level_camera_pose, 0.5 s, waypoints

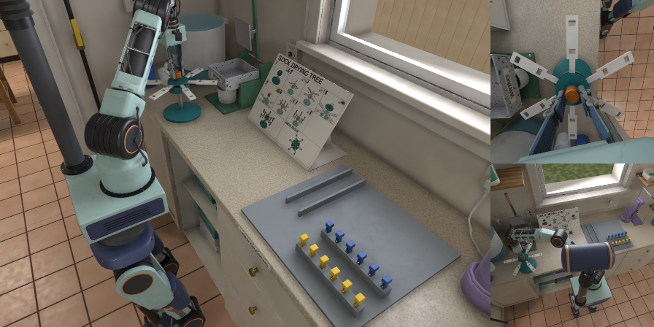R -285 593 1332, 0 100 0, -72 0 -70, 31. Base. Camera 793, 0 63 78, 100 0 0
R429648583500600500428500430031 B500500500

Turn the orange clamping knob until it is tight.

R429649583501600500400501494029
